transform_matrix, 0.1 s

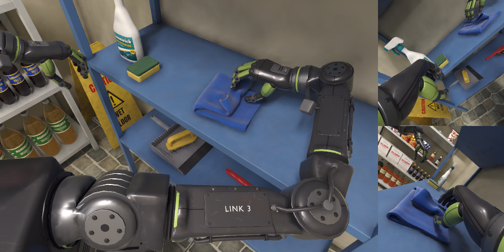R 381 -499 495, 32 49 -81, 46 67 58, 36, tips 15 21 124, 21 72 126, 4 72 126, -13 72 122, -28 74 109. L 426 -51 544, 13 -17 -98, -59 78 -21, 35, tips 15 -22 125, 21 -71 125, 4 -72 125, -13 -72 122, -27 -74 109. Camera -131 -346 938, 67 0 -74, -6 -100 -5
right matrix: -0.825 0.465 0.323 0.381 0.565 0.666 0.486 -0.499 0.011 0.583 -0.812 0.495; gripper: 0.036; thumb: 0.015 0.021 0.124; index: 0.021 0.072 0.126; middle: 0.004 0.072 0.126; ring: -0.013 0.072 0.122; little: -0.028 0.074 0.109
left matrix: -0.801 -0.585 0.125 0.426 -0.599 0.782 -0.173 -0.051 0.004 -0.214 -0.977 0.544; gripper: 0.035; thumb: 0.015 -0.022 0.125; index: 0.021 -0.071 0.125; middle: 0.004 -0.072 0.125; ring: -0.013 -0.072 0.122; little: -0.027 -0.074 0.109

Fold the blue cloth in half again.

right matrix: -0.824 0.504 0.260 0.384 0.567 0.718 0.404 -0.507 0.017 0.480 -0.877 0.516; index: 0.021 0.073 0.125; little: -0.027 0.075 0.109
left matrix: -0.801 -0.586 0.124 0.426 -0.599 0.782 -0.174 -0.050 0.004 -0.214 -0.977 0.544; gripper: 0.036; thumb: 0.015 -0.021 0.124; ring: -0.012 -0.072 0.121
